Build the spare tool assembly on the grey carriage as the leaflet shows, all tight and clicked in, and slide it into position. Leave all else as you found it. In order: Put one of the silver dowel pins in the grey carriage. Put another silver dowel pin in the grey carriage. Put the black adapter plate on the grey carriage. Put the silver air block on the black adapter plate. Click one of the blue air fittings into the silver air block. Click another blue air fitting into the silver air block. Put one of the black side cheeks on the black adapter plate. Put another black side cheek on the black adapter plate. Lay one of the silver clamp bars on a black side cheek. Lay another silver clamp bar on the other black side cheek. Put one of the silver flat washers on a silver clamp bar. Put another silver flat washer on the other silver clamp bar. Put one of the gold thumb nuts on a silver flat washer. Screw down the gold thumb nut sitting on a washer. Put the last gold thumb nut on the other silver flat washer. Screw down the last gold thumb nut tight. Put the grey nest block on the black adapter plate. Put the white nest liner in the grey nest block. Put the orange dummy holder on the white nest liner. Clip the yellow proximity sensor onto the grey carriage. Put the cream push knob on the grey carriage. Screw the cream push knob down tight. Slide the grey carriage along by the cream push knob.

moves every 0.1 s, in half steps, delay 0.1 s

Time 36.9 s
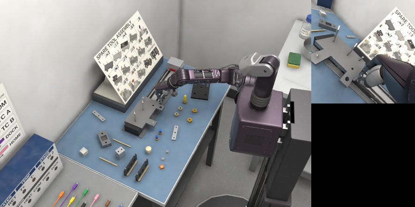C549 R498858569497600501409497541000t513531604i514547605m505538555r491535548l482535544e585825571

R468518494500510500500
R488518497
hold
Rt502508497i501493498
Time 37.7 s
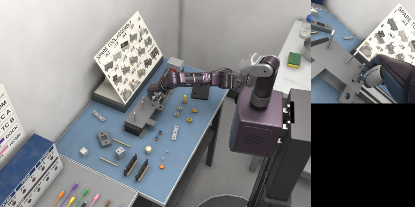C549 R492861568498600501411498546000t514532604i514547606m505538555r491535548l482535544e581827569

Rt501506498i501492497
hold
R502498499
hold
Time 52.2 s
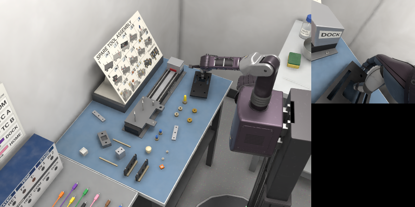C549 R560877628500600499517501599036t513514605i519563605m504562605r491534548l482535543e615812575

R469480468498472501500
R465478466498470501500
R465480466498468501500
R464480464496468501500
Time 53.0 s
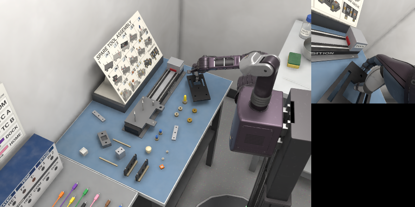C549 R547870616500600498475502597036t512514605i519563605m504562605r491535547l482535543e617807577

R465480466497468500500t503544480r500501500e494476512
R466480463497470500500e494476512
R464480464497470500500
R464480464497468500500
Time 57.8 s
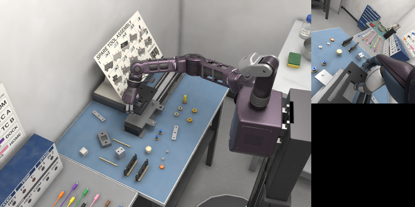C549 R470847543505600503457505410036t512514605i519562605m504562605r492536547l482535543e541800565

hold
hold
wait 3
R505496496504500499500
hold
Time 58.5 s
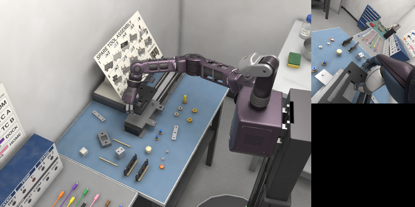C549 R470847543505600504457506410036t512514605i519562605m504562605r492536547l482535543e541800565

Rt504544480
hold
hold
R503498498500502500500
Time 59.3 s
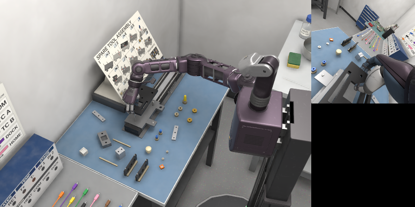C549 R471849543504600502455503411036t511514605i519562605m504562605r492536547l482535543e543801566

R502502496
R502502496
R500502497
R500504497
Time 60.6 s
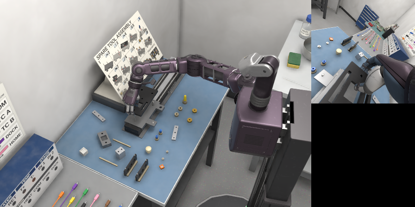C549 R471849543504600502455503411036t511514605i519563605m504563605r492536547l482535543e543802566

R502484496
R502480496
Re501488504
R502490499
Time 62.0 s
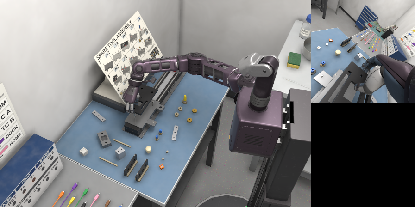C549 R471847543503600501455503411036t511514605i519563605m504563605r492536547l482535543e543800567

R502502496503504500500
R503506498503506500500
R503506498
R503504498
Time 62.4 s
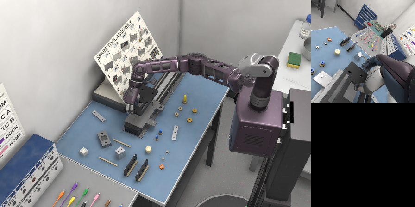C549 R471849543503600502452503412036t511514605i519563605m504563605r492536547l482535543e544801567

R502502496
R502502496
R502502496
R502502499
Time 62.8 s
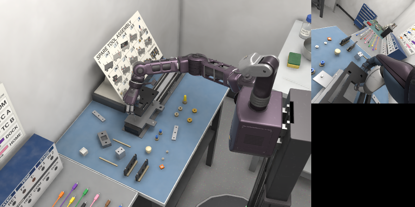C549 R471850543503600502452503412036t511514605i519563605m504563605r492536547l482535543e544802567

R502504499
R502506496
R502508496
R503508498
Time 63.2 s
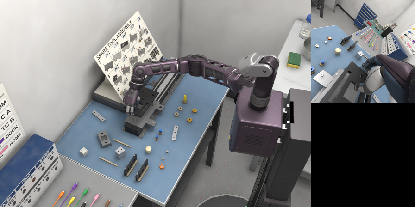C549 R471852543503600502452503412036t511514605i519563605m504563605r492536547l482535543e544802566

hold
hold
hold
R500496497t506544480
hold
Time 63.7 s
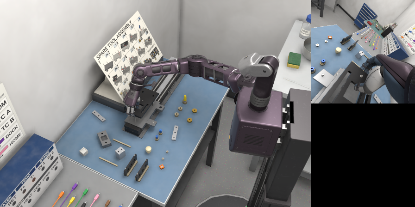C549 R471853543503600502452503412036t511514605i519563605m504563605r492536547l482535543e544803566

hold
hold
R502496496500500500500
R502496496500498500500
R502500499500494500500
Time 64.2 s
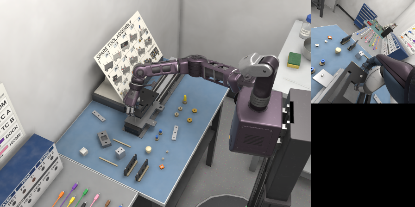C549 R471853543503600501452502412036t511514605i519563605m504563605r492536547l482535543e544803566

R502500499502492499500
hold
R501498494
R502498496503508500500
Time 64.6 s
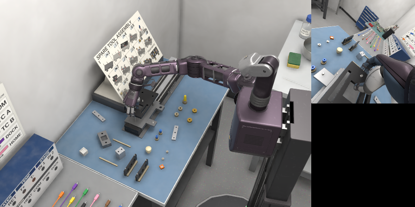C549 R471853543503600501455502410036t512514605i519563605m504562605r492536547l482535543e543803565

R502496496503514500500
R503496498502512499500
hold
R503498500502494499500
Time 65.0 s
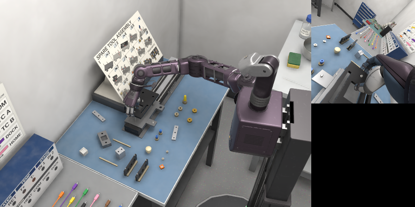C549 R471853543503600501449502414036t511514605i519562605m504563605r492536547l482535543e545804566

R502498499503488500500
R500498497504490499500
R499498496
R502498496503504498500
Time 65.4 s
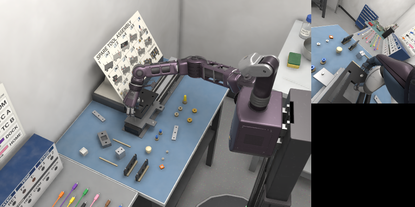C549 R471854543503600502454503411036t512514605i519563605m504562605r492536547l482535543e543803565

R504498495502510499500
R505498496
R503496498503502500500
R502496499503496500500
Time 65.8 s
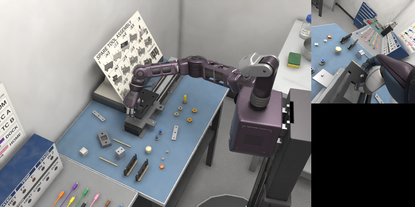C549 R471854543503600502451503413036t511514605i519563605m504563605r492536547l482535543e544804566

R500498497
R502498496502498499500
hold
hold
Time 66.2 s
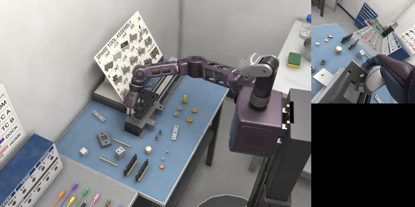C549 R471854543503600502453503412036t511514605i519563605m504563605r492536547l482535543e544804565

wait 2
R500498497
R500502497
R500506497
R502508499
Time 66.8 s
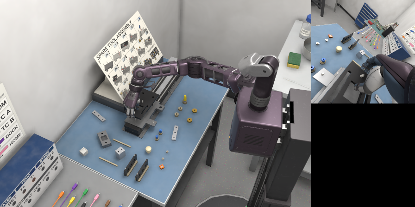C549 R471855543503600502453503412036t511514605i519563605m504563605r492536547l482535543e544804565

R502508499
R503508498
R502506496
R502508496
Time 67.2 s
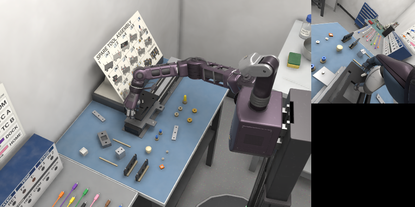C549 R471858543503600502452503412036t511514605i519563605m504563605r492536547l482535543e544805564

R500508497
R502508499
R503506498
R503506498
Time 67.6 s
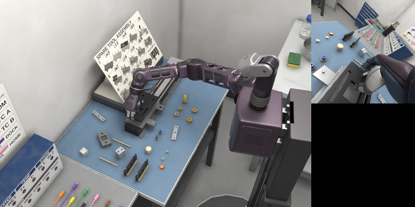C549 R471860543503600502452503412036t512514605i519563605m504563605r492536547l482535543e543806564

R502506496
R500506497
R500506497
R502506499
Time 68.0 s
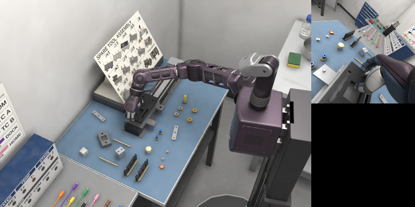C549 R471862543503600502453503412036t512514605i519563605m504563605r492536547l482535543e543807563

R503506498
R502508496
R500508497
R500508497
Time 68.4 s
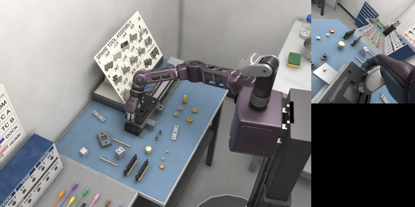C549 R471865543503600502453503412036t512514605i519563605m504563605r492536547l482535543e543808562

R503508498
R503510498
R502510499
R500508497
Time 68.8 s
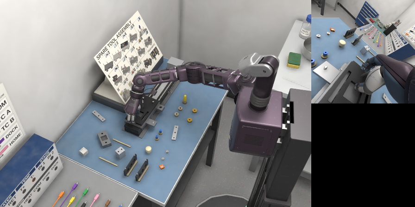C549 R471867543503600502453503412036t512514605i519563605m504563605r492536547l482535543e543810561

R500506497
R502502496
hold
R502498499
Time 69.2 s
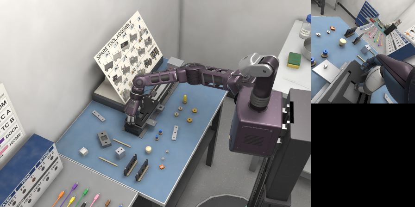C549 R471869543503600502453503412036t512514605i519563605m504563605r492536547l482535543e542810561

hold
hold
hold
R503498498500500500500t504536487i498483496m500482493
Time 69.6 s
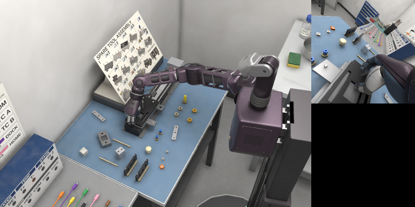C549 R471869543503600502453504412036t512514605i519563605m504563605r492536547l482535543e542810561

Rt501513498i499494499m501493498
Rt500499500i500501500m500501500
Rt500497500i501503500m500503500
R500498497t500496499i500505500m499505500
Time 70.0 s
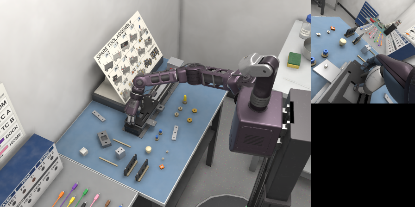C549 R471869543503600502453503412041t511511605i519564605m504564605r492536547l482535543e542810561

Rt501491499i500511500m500511500r500500501l500500502e497492502
Rt501494499i500507500m501508500r500498505l500499503
R502498499t501498500i501502500m501502500r500499504l501498505
Rt500502500l500499503
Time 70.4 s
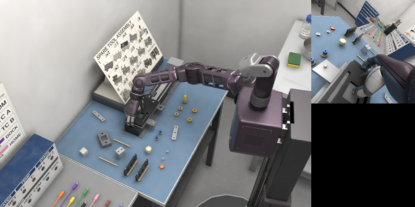C549 R471869543503600502453503412056t512505604i519573605m505573605r492534551l482534546e542809561

Rt500503501r500500502l500500503
Rl500500501
Rr500500502l500500501
Rr500500502l500500501
R502492499
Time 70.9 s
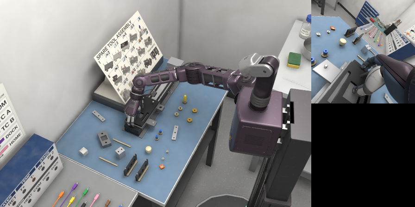C549 R471869543503600502453503412051t512507605i520571605m505571605r492534553l482533548e542809561

R502484499
R500468497r500500501l501500501
R502456496
R500436497r500499501
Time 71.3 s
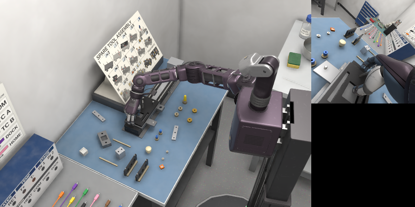C549 R471865543503600502453503412051t512507605i520571605m505571605r492534555l482533550e543807563

R502424499
R500424497
R503436498
R502460496
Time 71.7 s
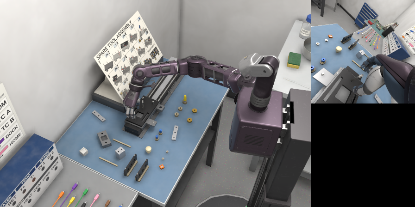C549 R471851543503600502452503412051t512507605i520571605m505571605r492533555l482533550e544801566

hold
R500496497
hold
hold
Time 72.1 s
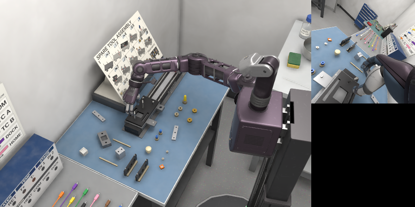C549 R471847543503600502453503412051t512507605i520571605m505571605r492533555l482533550e544801567

hold
Ri500501500
Rt500496501i499505501m500503501r500499504l500499501
Rt500490500i499512500m500509501r499501521l501497511
Rt500485499i498514499m499515500r498523542l499507531
Rt501486498i498512498m498515499r498552541l496534539
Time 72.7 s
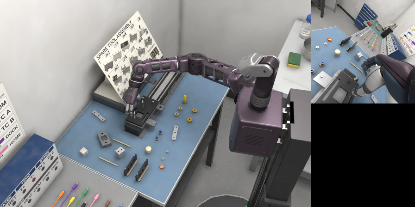C549 R471848543503600502453503412070t512498605i519582606m505579606r491535578l483530563e544801567

Rr499552524l492553525
Rr500531506l495544506
Rm500502500r500513499l499523495
Rr500507499l501508496
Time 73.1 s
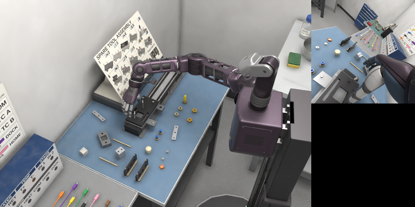C549 R471848543503600502453503412081t513490603i518589604m503589605r490585603l477582588e544801567

R500488493500502500500t500511501i500485501m500488500r500491499l500489503
R497472485500506500500m500488500r500490499
R490472465501510502500t499514501i500487500m500488500r500490499
R480494438500512503500t499512500i500496500m500489500r500490500
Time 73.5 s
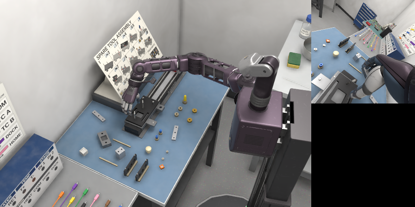C549 R469844539503600502448503414060t513503605i517573605m503577605r490577602l476572591e543799567

R470524418498516501500t500505500i500495500m500495500r500495500e474512472
R466548406498518501500t500505500m500495500r500495500e470520462
R466558406500520503500t500505500m500499500r500498500
R470562411500518503500t501520497i500491499m500495499
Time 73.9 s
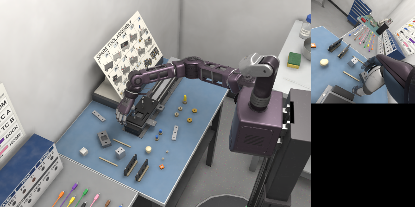C549 R462853521502600501438502421047t512510605i517569605m503571605r490570602l476571591e538803560

R471560420498518504500t500507500i500495500m500497500
R474556427498516504500t500496500i500502500m500499500
R478548437500514503500
R482540444501512502500i500504500
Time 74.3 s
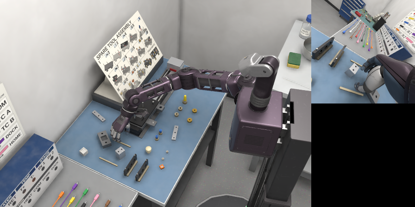C549 R457863508501600500431501428043t513513604i517568605m503569605r490570602l476571591e533809550

R485534452501510502500
R487528462500508503500
R493518473500506503500
R498508487
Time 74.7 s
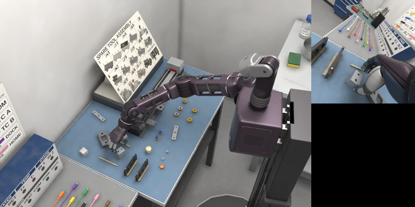C549 R454869501500600500427500432046t512510604i517569605m503569605r490570602l476571591e530812543

hold
hold
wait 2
R502514499
R502530499500498500500
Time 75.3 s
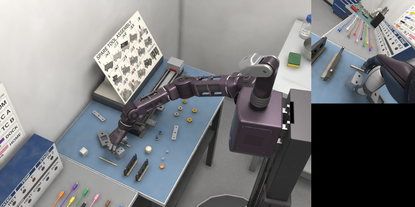C549 R454869501500600500427500432046t512510604i517569605m503569605r490570602l476571591e530813542

R502534499
R500524497
R500514497
R500508497
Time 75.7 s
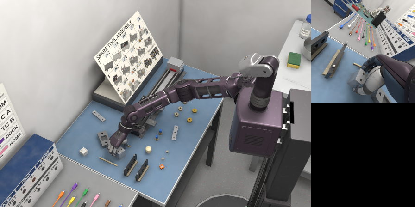C549 R454875501500600500427500431046t512510604i517569605m503569605r490570602l476571591e530815539

hold
hold
hold
Rt500511500i500489500m500489500r500489500l500494500
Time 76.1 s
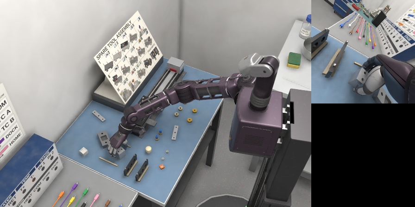C549 R454876501500600500427500431046t512510604i517569605m503569605r490570602l476571591e530815539

Rt500506500i500497500m500499500r500494500
Rt500504500i500497500m500497500r500497500
Rt500501500i500499500m500499500r500494500l500492500
Rt501510498i500493499m500495499r500495500l500495500
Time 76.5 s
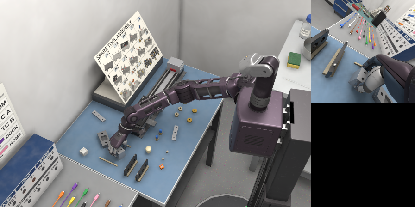C549 R454876501500600500427500431036t513516605i517564605m503564605r490563602l476564591e530815539

Rt502519495i500489498m500493498
Rt502523493i500487497m500493498r500498500l501498500
hold
R503496498i499486497m500492498r500498500l500497500
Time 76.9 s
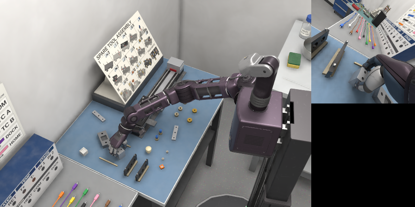C549 R454876501500600500427500431031t513519604i518562605m503563605r490558602l477559591e530815539

R503492498
R503486498l500499500
R500480497i500485497
R502476499
